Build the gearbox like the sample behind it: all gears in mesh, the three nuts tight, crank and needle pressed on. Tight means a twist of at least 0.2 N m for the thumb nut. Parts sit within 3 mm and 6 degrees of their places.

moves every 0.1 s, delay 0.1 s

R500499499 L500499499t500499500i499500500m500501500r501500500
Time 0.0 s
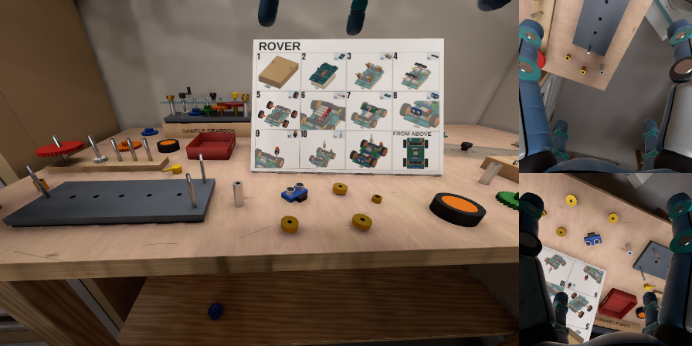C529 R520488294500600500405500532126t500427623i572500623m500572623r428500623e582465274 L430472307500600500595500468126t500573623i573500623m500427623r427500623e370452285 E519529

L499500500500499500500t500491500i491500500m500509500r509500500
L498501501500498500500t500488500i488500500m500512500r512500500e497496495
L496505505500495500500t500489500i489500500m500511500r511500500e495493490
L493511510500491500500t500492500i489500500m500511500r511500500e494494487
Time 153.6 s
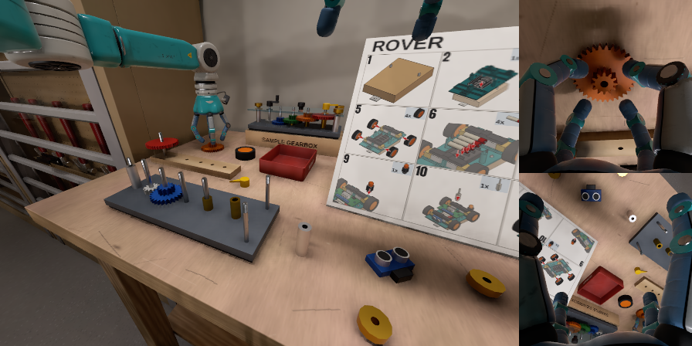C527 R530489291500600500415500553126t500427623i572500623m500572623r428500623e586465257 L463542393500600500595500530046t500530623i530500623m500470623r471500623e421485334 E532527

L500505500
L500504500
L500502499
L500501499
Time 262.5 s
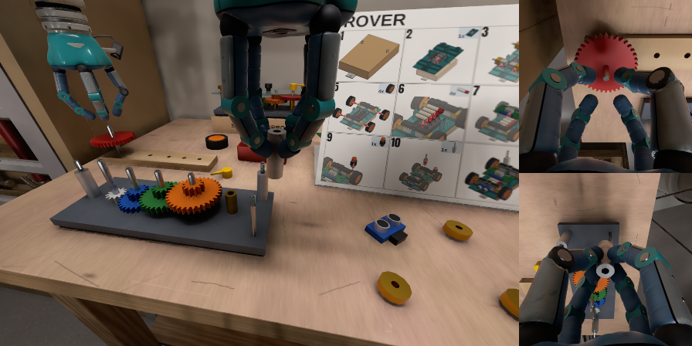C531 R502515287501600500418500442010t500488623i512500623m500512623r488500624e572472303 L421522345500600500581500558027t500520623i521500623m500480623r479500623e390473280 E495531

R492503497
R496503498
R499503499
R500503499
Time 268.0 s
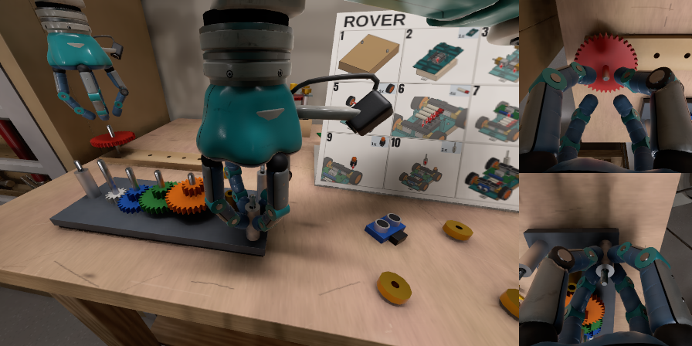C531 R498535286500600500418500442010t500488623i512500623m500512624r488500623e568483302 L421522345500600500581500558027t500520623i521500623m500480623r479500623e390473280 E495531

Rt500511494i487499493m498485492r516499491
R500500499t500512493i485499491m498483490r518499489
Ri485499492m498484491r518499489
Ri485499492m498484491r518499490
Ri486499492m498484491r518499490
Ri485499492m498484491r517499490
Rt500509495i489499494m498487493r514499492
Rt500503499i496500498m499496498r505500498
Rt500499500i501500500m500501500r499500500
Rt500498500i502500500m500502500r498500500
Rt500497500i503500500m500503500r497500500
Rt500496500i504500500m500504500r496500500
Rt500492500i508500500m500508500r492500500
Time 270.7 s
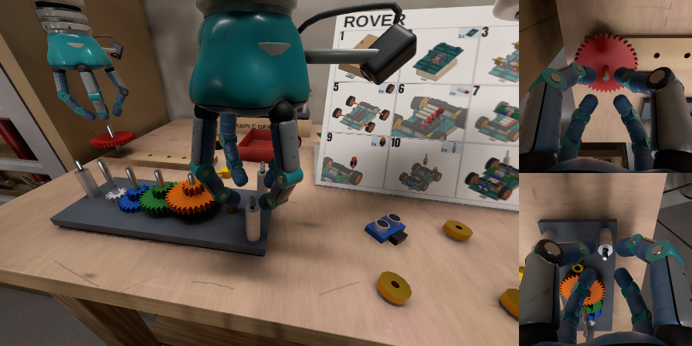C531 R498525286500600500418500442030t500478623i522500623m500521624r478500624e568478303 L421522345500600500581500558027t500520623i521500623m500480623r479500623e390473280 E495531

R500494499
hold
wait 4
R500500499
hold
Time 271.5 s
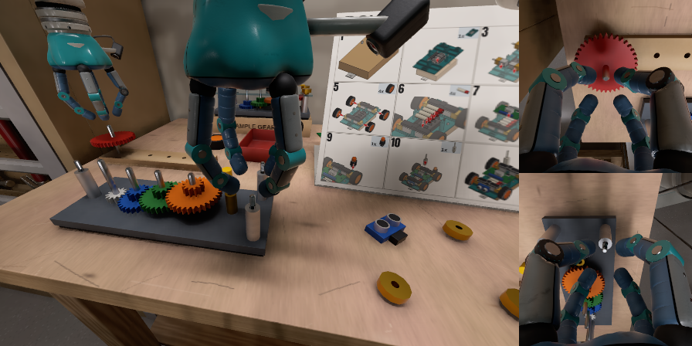C531 R498522286500600500418500442030t500478623i522500623m500521624r478500624e568476303 L421522345500600500581500558027t500520623i521500623m500480623r479500623e390473280 E495531

hold
hold
R503498500t500495500i505500500m500505500r495500500
R507497501500502500500
R515495502500505500500
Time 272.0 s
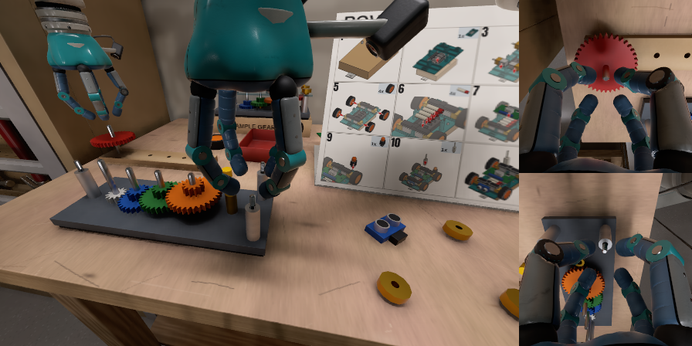C531 R498522286500600500418500442032t500477623i523500623m500522624r477500624e568476303 L421522345500600500581500558027t500520623i521500623m500480623r479500623e390473280 E495531

R522493503500507500500e523494500
R529492505500508500500
R535491508500510500500
R538491509500511500500
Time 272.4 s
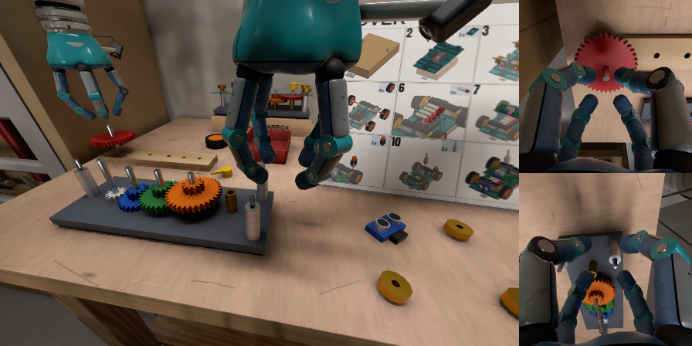C531 R507520288500600500413500450039t500473623i527500623m500526624r473500624e577474303 L421521345500600500581500558027t500520623i521500623m500480623r479500623e390473280 E495531

R538491507500512500500
R534491506500513500500
R530492505500514499500
R529493503500516499500
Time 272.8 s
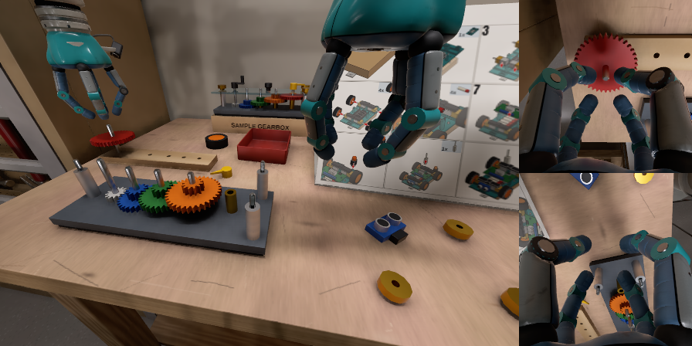C531 R523517291500600500406500467039t500473623i527500623m500526624r473500624e595472299 L421521345500600500581500558027t500520623i521500623m500480623r479500623e390473280 E495531

R529494502500518500500
R529496501500518500500
R529497501500518500500
R529496502500518500500
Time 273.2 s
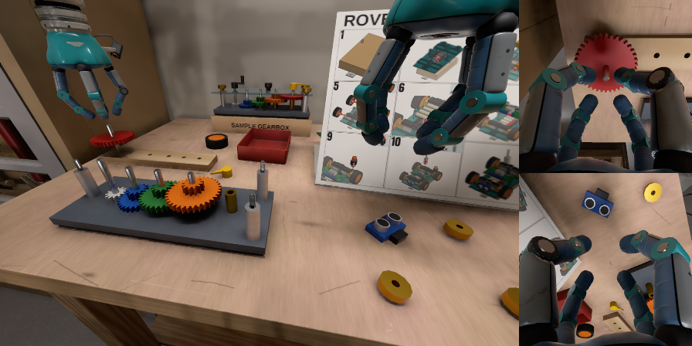C531 R536515293500600500400500492039t500473623i527500623m500526624r473500624e608470293 L421521345500600500581500558027t500520623i521500623m500480623r479500623e390473280 E495531

R529496502500518500500
R531496502500518499500
R532496501500518499500
R532497498500518500500
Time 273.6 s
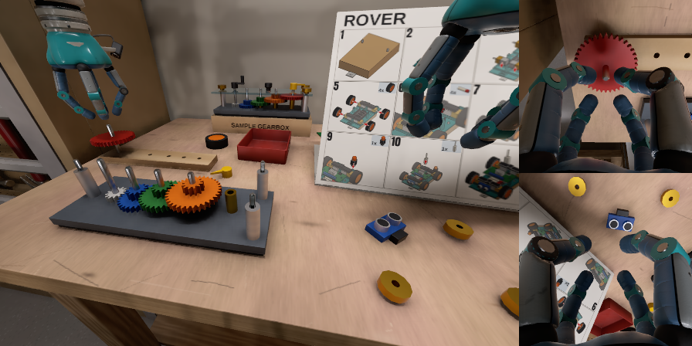C531 R549513294500600500402500520039t500473623i527500623m500526624r473500624e620467284 L421521345500600500581500558027t500520623i521500623m500480623r479500623e390473280 E495531

R533498496500518500500
R534500495500518500500
R534501495500518500500
R533499495500518500500
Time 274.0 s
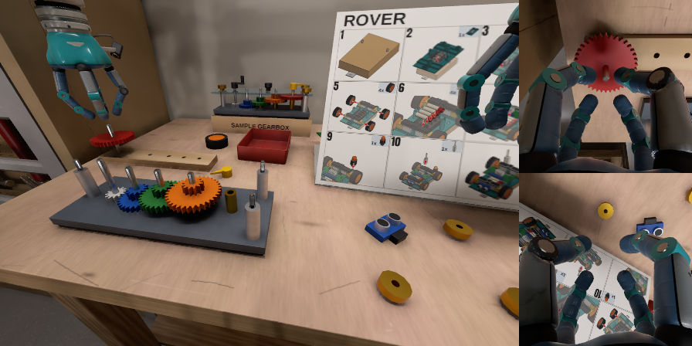C531 R564513293500600500411500546039t500473623i527500623m500526624r473500624e632464271 L421521345500600500581500558027t500520623i521500623m500480623r479500623e390473280 E495531

R533498495500518500500
R534497494500518500500
R536498494500519499500
R536498494500519499500
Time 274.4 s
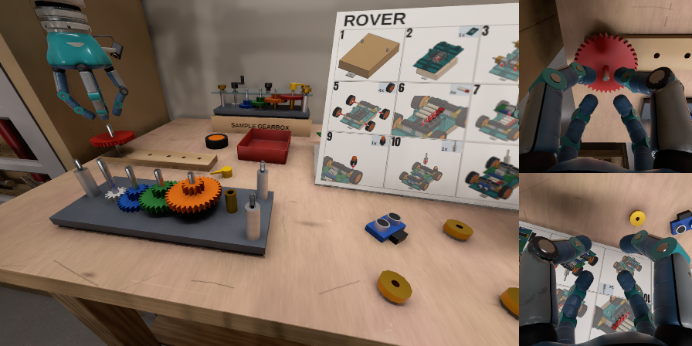C531 R578513291500600500427500568039t500473623i527500623m500526624r473500624e641457254 L421521345500600500581500558027t500520623i521500623m500480623r479500623e390473280 E495531

R535498493500518500500
R534498494500518500500
R533497496500518500500
R532497497500518500500
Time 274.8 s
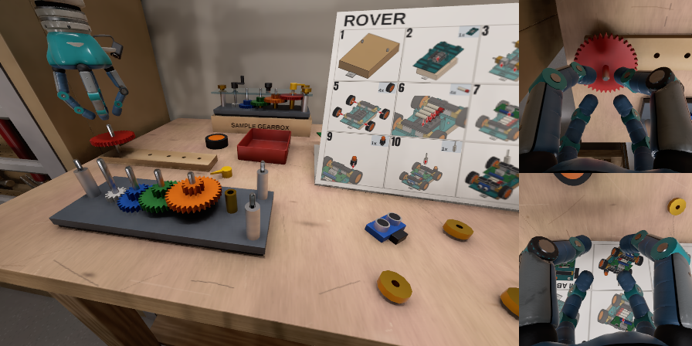C531 R594513289500600500449500586039t500473623i527500623m500526624r473500624e643447237 L421521345500600500581500558027t500520623i521500623m500480623r479500623e390473280 E495531

R530499497501517500500
R518499497501511500500
R506498498
hold
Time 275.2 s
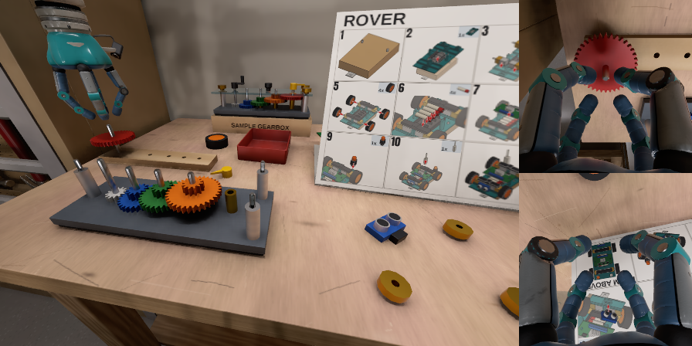C531 R605513287500600500470500595039t500473623i527500623m500526624r473500624e641441227 L421521345500600500581500558027t500520623i521500623m500480623r479500623e390473280 E495531

hold
hold
hold
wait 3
R514498499500507500500e499491496
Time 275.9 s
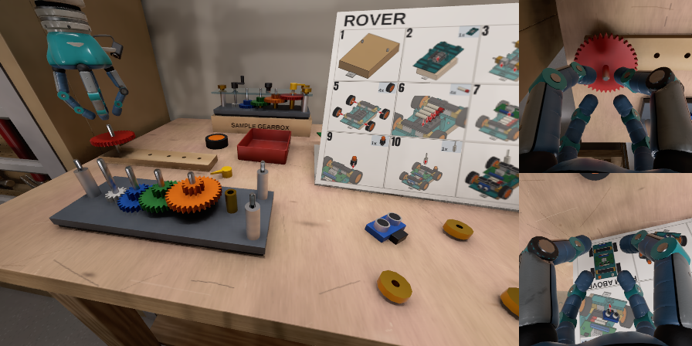C531 R606513288500600500470500596039t500473623i527500623m500526624r473500624e641441227 L421521345500600500581500558027t500520623i521500623m500480623r479500623e390473280 E495531

R528499498500515500500
R534499498500519500500
R533499499500519500500
R532497500500518500500
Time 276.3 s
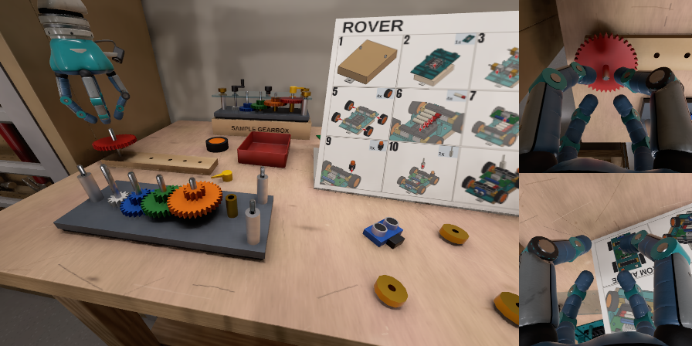C531 R617516289500600500488500599039t500473623i527500623m500526624r473500624e642440225 L422524346500600500581500559027t500520623i521500623m500480623r479500623e391475281 E495531

R532497500500518499500
R532498499500518499500
R531499499500518500500
R531499499500518500500
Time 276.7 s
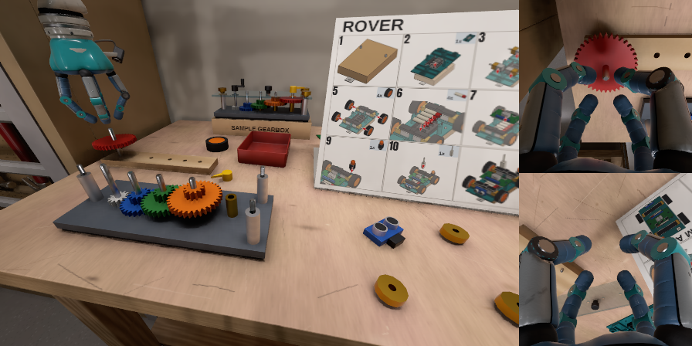C531 R631516289501600500516500599039t500473623i527500623m500526624r473500624e641437222 L422524346500600500581500559027t500520623i521500623m500480623r479500623e391475281 E495531

R531499499500518500500
R531499499500519500500
R531499498500519500500
R531498499501518499500
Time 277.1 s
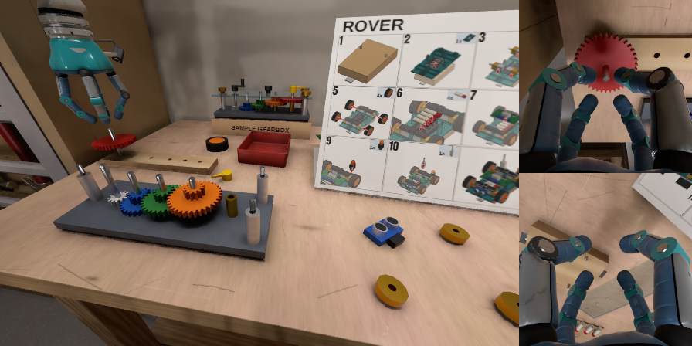C531 R645516289500600499543501590039t500473623i527500623m500526624r473500624e641436221 L422524346500600500581500559027t500520623i521500623m500480623r479500623e391475281 E495531

R531498500501518499500
R531500502500518500500
R529502505500517500500
R526504512500517500500
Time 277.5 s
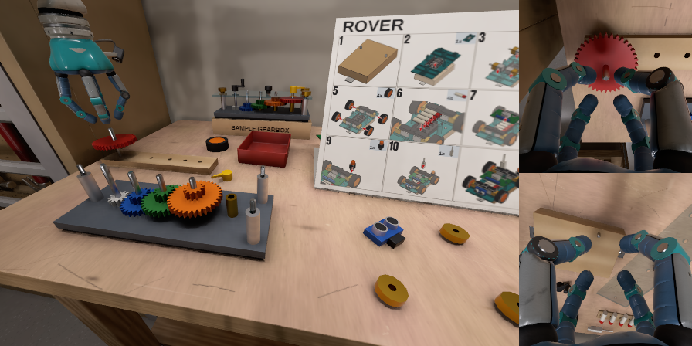C531 R658516289500600500566500575039t500473623i527500623m500526624r473500624e641438223 L422524346500600500581500559027t500520623i521500623m500480623r479500623e391475281 E495531

R522505518500517500500
R519507524500517499500
R517507528500517499500
R516507528500517500500
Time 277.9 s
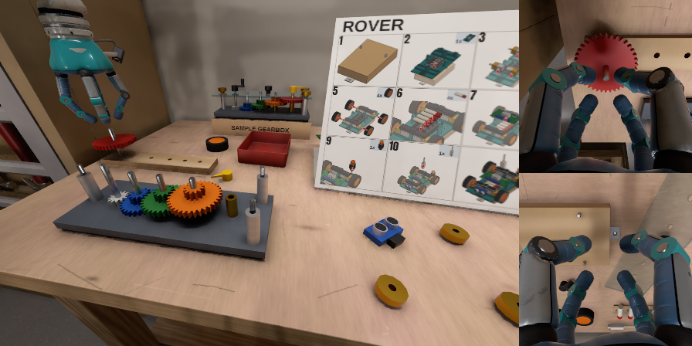C531 R668519297500600500583500556039t500473623i527500623m500526624r473500624e644445231 L422524346500600500581500559027t500520623i521500623m500480623r479500623e391475281 E495531

R516508527500516500500
R515508526500515499500
R513509523500513499500
R510509519501509499500
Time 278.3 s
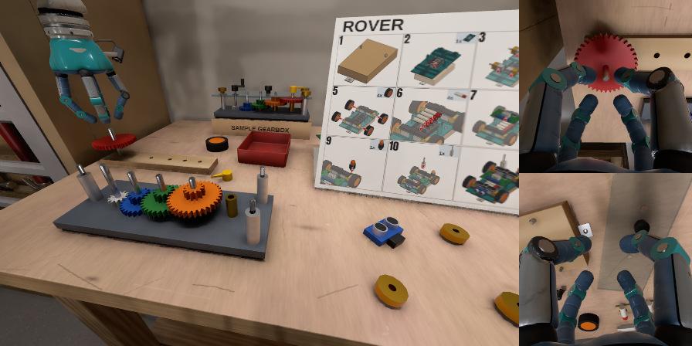C531 R675523309500600499594500534039t500473623i527500623m500526624r473500624e646457244 L422524346500600500581500559027t500520623i521500623m500480623r479500623e391475281 E495531

R507510515501505499500
R504511511
R502512509500501500500
R501510507
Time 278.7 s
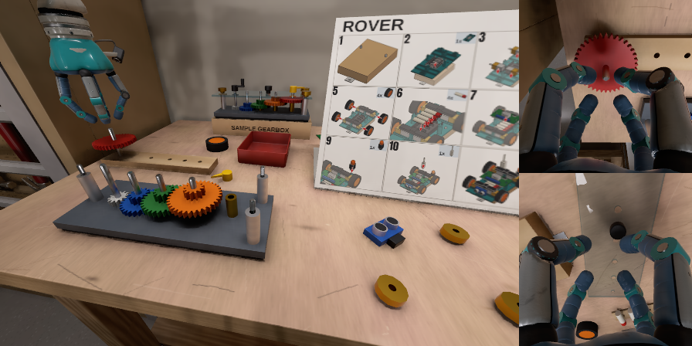C531 R679529316500600500597500525039t500473623i527500623m500526624r473500624e644465253 L422524346500600500581500559027t500520623i521500623m500480623r479500623e391475281 E495531

R500508505
R500505503
R500502501
R500500500
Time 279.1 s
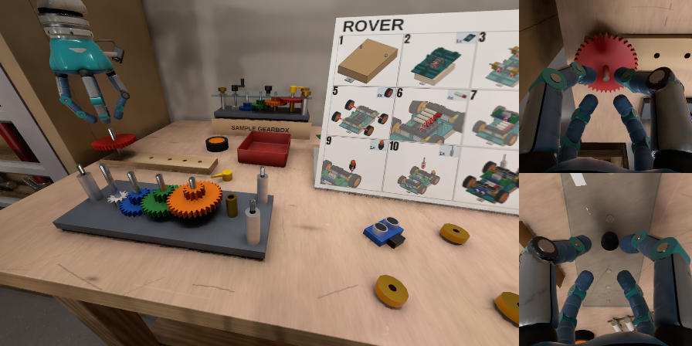C531 R679533319500600499597500524039t500473623i527500623m500526624r473500624e643469256 L422524346500600500581500559027t500520623i521500623m500480623r479500623e391475281 E495531

hold
hold
L500499499
L501500499
L501503499
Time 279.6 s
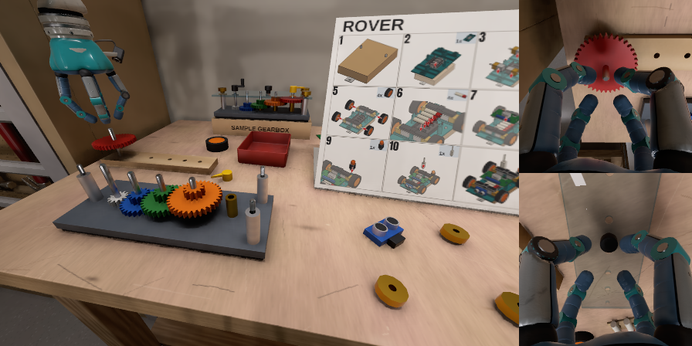C531 R679534319500600500597500524039t500473623i527500623m500526624r473500624e643469257 L422524346500600500581500559027t500520623i521500623m500480623r479500623e391475281 E495531

L500505499
L500507498
L500507498
L500507498
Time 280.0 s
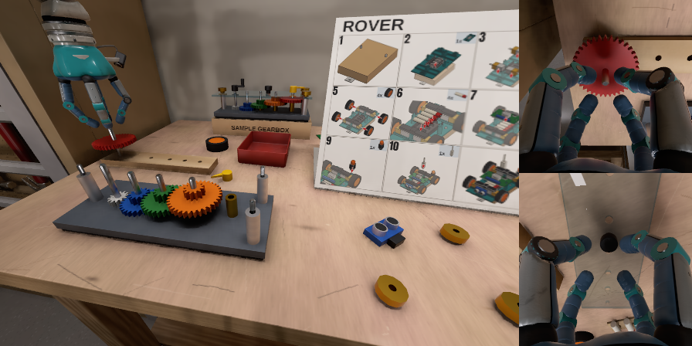C531 R679534319500600500597500524039t500473623i527500623m500526624r473500624e643469257 L422527346500600500581500559027t500520623i521500623m500480623r479500623e391476280 E495531

L500507498
L500507498
L500506499
L500504500
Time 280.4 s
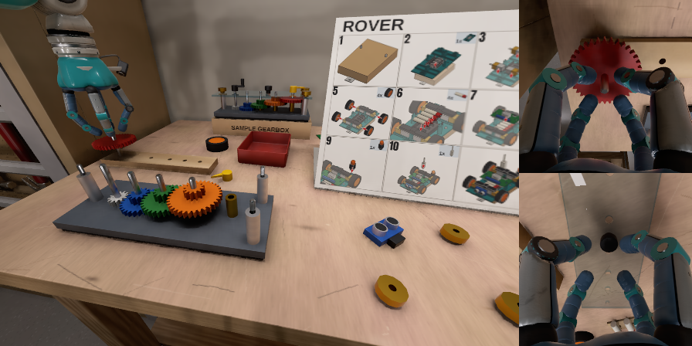C531 R679534319500600500597500524039t500473623i527500623m500526624r473500624e643469257 L422531345500600500581500558027t500520623i521500623m500480623r479500623e391478280 E495531

L500501500
L500499499
hold
hold
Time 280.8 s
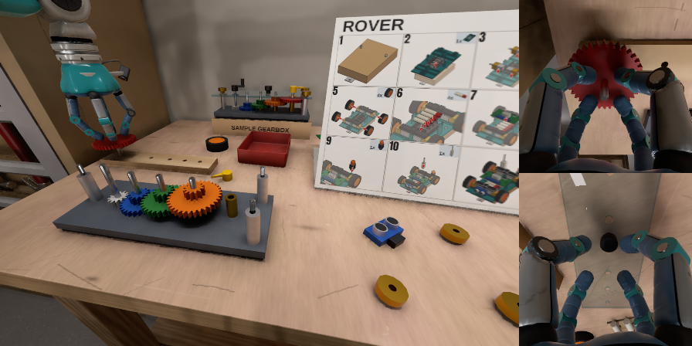C531 R679534319500600500597500524039t500473623i527500623m500526624r473500624e643469257 L423533345500600500581500558027t500520623i521500623m500480623r479500623e391479280 E495531

hold
Lt500495500i495500500m500505500r504500500
hold
Lt500495500i495500500m500505500r505500500
Lt500495500i495500500m500506500r505500500
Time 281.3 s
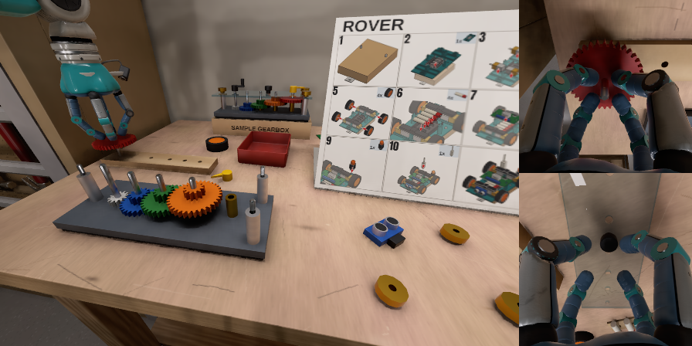C531 R679534319500600500597500524039t500473623i527500623m500526624r473500624e643469257 L422533345500600500581500559019t500516623i517500623m500483623r482500623e391479280 E495531

Lt500495500i495500500m500505500r505500500
Lt500495500i495500500m500506500r505500500
Lt500495500i495500500m500506500r505500500
Lt500495500i495500500m500506500r505500500
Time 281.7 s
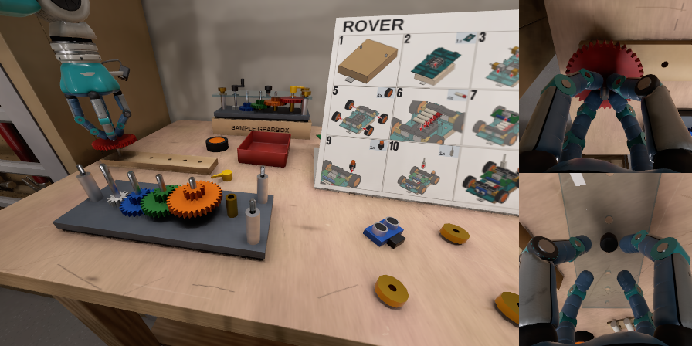C531 R679534319500600500597500524039t500473623i527500623m500526624r473500624e643469257 L422533345500600500581500559008t500510623i512500623m500489624r487500623e391479280 E495531

Lt500498500i494500500m500502500r505500500
Lt500500499i499500500m500501499r505500500
Li500500499r506500500
Lt500492496i489500494m500512494r508500495
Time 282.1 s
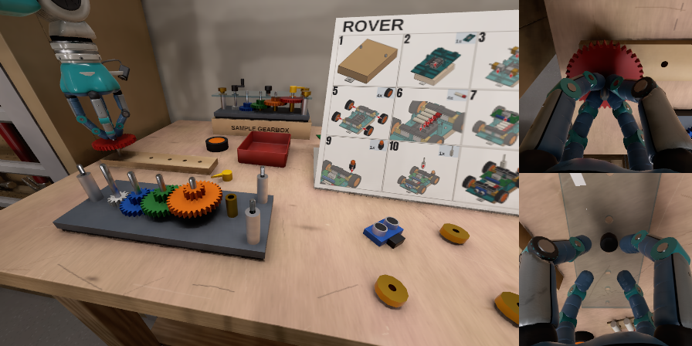C531 R679534319500600500597500524039t500473623i527500623m500526624r473500624e643469257 L422532345500600500581500559006t500509624i510500625m500490624r491500624e391479280 E495531

Lt500486493i480500488m500520489r515500489
Li479500488r515500489
Lm500519489
hold
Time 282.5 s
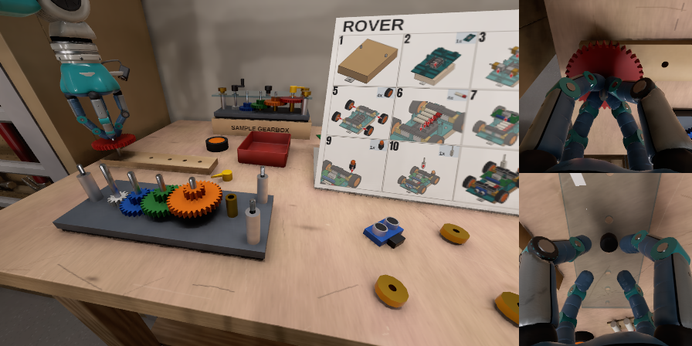C531 R679534319500600500597500524039t500473623i527500623m500526624r473500624e643469257 L422533345500600500581500559002t500507623i509500624m500491624r493500623e391479280 E495531

hold
L501497499
L500495499
L500493500
L500492500
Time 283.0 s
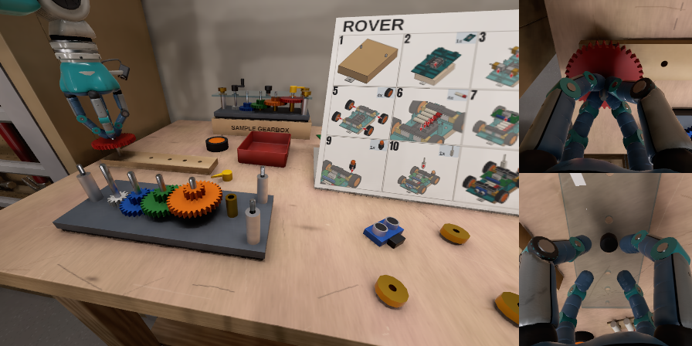C531 R679534319500600500597500524039t500473623i527500623m500526624r473500624e643469257 L422532345500600500581500559002t500507623i509500624m500491624r493500623e391479280 E495531

L500491499
L500489499
L500486499t500487492i478500486m501521486r516500489
L500483499t500486491i476500484m501524484r518500487
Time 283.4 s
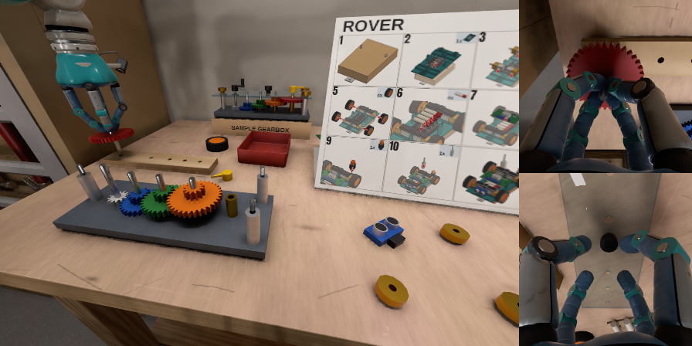C531 R679534319500600500597500524039t500473623i527500623m500526624r473500624e643469257 L423528345500600500581500559002t500507623i509500624m500491624r493500623e391477280 E495531

L501481499t500485490i474500482m501525482r520500485
L503480498m501525482r520500486
L507481496m501525483
L512483493i475500483m502525483
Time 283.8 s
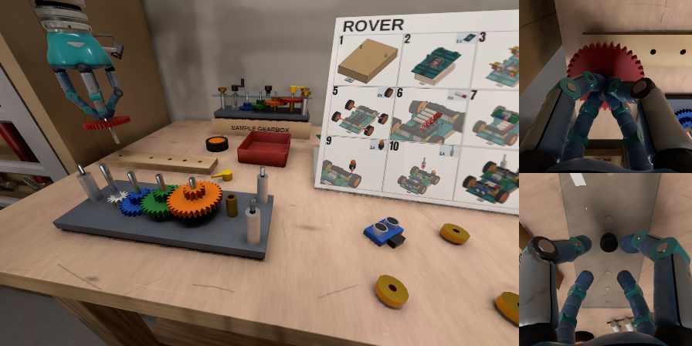C531 R679534319500600500597500524039t500473623i527500623m500526624r473500624e643469257 L423521345500600500581500559002t500507623i509500624m500492624r494500622e391474280 E495531

L518486489500501500500t501485491m502525483
L524488487t501485491m502525483
L528490486t501485491m502525483
L530491486t501485491m502525483r519499487
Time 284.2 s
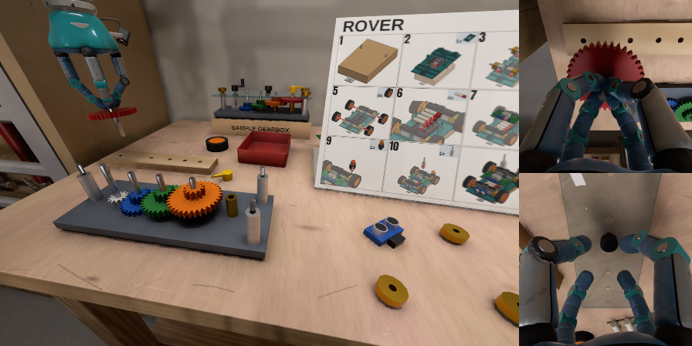C531 R679534319500600500597500524039t500473623i527500623m500526624r473500624e643469257 L432516341500600500582500558002t500507623i509500624m500492624r494500622e391471281 E495531

L530491485500501500500t501485491m502525483
L531491484t501485491i474499482m502525483
L530491484t501485491m502525483r519499487
L529492485500501500500t501485491i474499482m502525483r519499487
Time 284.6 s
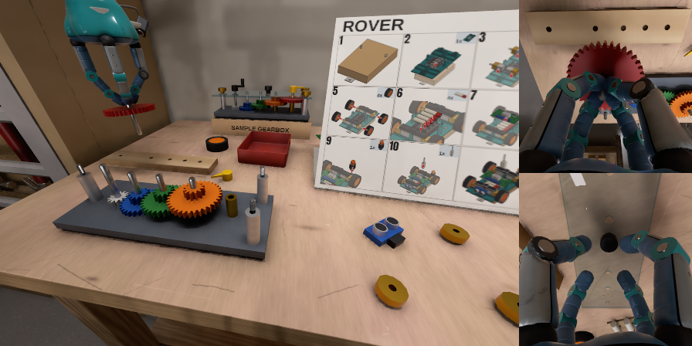C531 R679534319500600500597500524039t500473623i527500623m500526624r473500624e643469257 L445513334499600500582500557002t500507623i509500624m500492624r494500622e395470283 E495531

L529492485t501485491i474499482m503525483r519499487
L530492484t501485491i474499482m503525483r519499487
L530492484t501485491i474499482m503525483r519499487
L529493485500501500500t501485490i474499482m503525483r519499487
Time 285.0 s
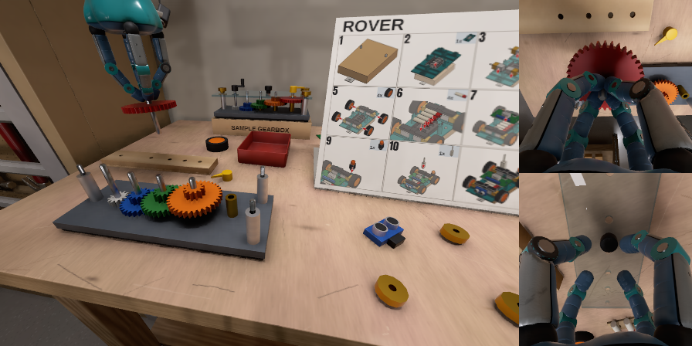C531 R679534319500600500597500524039t500473623i527500623m500526624r473500624e643469257 L458511328499600500582500557002t500507623i509500624m500492624r494500622e400469285 E495531

L527495484t501485490i474499482m503525483r519499487
L525496480t501485491i474499482m503525483e511493504
L524497478t501485491i474499482m503525483r519499488e509490503
Re499499501 L523498478t501485491i474499482m503525483r519499488e511493503
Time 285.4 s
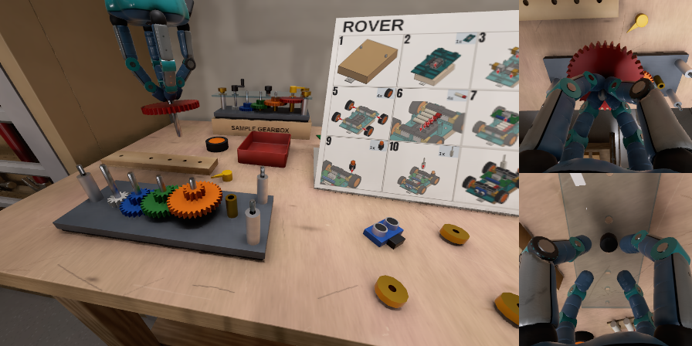C531 R679534319500600500597500524039t500473623i527500623m500526624r473500624e643469257 L470509320499600501583500556002t500506623i509500624m500492624r494500622e406468288 E495531

L523499478t501485491i474499482m503525483r519499488
L523498478t501485491i474499482m503525483r519499487
L522500477t501485491i474499482m504525483r519499487
L523500478t501485491i474499482m504525483r519499487
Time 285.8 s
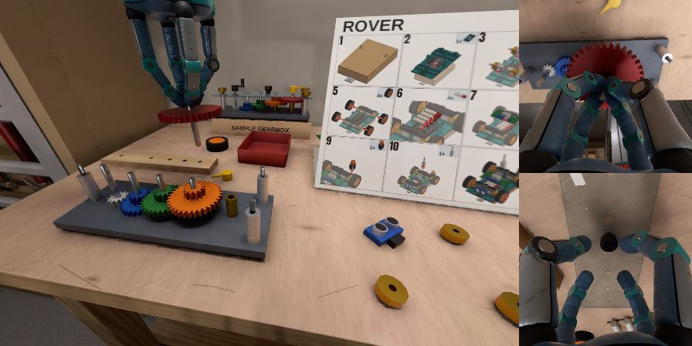C531 R679534319500600500597500524039t500473623i527500623m500526624r473500624e643468257 L480510311499600501583500556002t500507623i509500624m500492624r494500623e411466289 E495531

L521500479t501485491i474499482m504525483r519499487
L519500480t501485491i474499482m504525483r519499487
L516502482t501485490i474499481m504525482r519499487
L512504486t501485490i474499481m504525482r518499487
